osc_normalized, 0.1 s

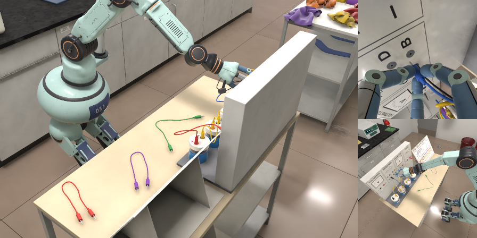R 722 103 231, 85 33 -41, -52 68 -51, 10, tips 0 -12 145, 12 7 145, -11 6 145. Base. Camera 1028 -1092 984, -37 70 -61, 88 48 2

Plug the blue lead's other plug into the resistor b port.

[0.011, 0.001, -0.018, 0.002, 0.006, 0.001, 1.00, 0.000, 0.000, 0.000, 0.000, 0.000, 0.000, 0.000, 0.000, 0.000, 0.000, 0.000, 0.000]
